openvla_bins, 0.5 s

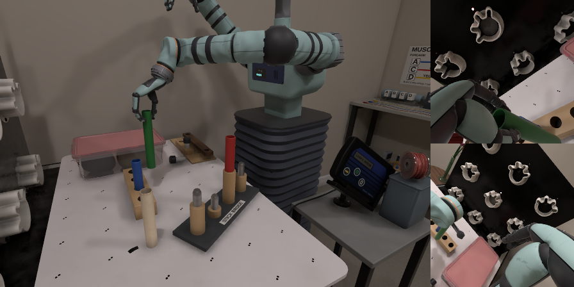R -106 -451 801, 0 93 36, -85 19 -49, 81, tips 13 -10 103, 18 89 104, 3 89 105. L -199 -77 694, -2 94 35, 72 -23 66, 20, tips 13 -21 105, 17 -54 105, 3 -52 105. Base. Camera 429, 1 -93 -36

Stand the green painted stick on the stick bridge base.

129 128 127 128 128 128 255 128 128 128 128 128 128 128 128 128 212 136 89 128 148 136 16 128 128 128 128 128 128 128 128 128 128 128 128
